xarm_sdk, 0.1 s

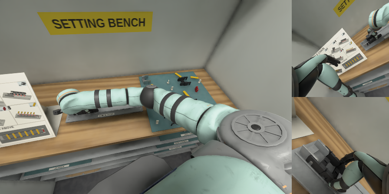R 526 51 39, 0 -1 -100, 95 -30 1, 51, tips 13 8 105, 18 71 105, 4 71 105. L 322 341 264, -1 0 -100, -100 -1 1, 81, tips 13 10 103, 18 -89 104, 3 -90 105. Base. Head -29 47. Camera 106 -36 542, 53 -33 -78, -48 -87 4
right.set_servo_cartesian([526.2, 51.3, 38.5, 179.6, 0.6, 72.7])
right.set_gripper_position(535)
right.move_thumb(13.4, 7.6, 104.5)
right.move_index(18.0, 70.6, 105.4)
right.move_middle(3.9, 71.3, 105.4)
left.set_servo_cartesian([321.7, 340.6, 264.4, 179.7, 0.2, -89.4])
left.set_gripper_position(850)
left.move_thumb(12.7, 10.3, 103.3)
left.move_index(17.8, -89.0, 104.3)
left.move_middle(3.5, -89.5, 105.2)
base.move(0.0, 0.0, 0.0)
head.move(-29.0, 47.1)

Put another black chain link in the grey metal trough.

right.set_servo_cartesian([526.3, 50.5, 36.9, 179.6, 0.6, 72.7])
right.set_gripper_position(380)
right.move_thumb(13.6, 19.0, 103.0)
right.move_index(17.2, 63.0, 104.3)
right.move_middle(3.9, 67.7, 104.9)
left.set_servo_cartesian([322.4, 340.7, 264.2, 179.6, 0.2, -89.4])
